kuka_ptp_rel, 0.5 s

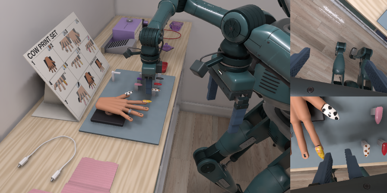R joints 110 38 -109 102 -76 80 -104, 458 -157 92, 0 0 -100, -27 -96 0, 26. L joints 127 52 -92 109 -59 107 -118, 367 219 277, 0 0 -100, 0 -100 0, 110. Torso joints 288. Base. Camera 635 644 666, -16 -78 -60, -98 19 1

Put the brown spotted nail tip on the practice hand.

R: PTP_REL {A1 2.27, A2 9.59, A3 -3.53, A4 8.54, A5 -2.47, A6 -0.87, A7 4.70}
L: PTP_REL {A1 0.07, A2 -0.03, A3 0.04, A4 -0.10, A5 0.06, A6 0.10, A7 -0.03}
SET_torso({t1 -0.8})
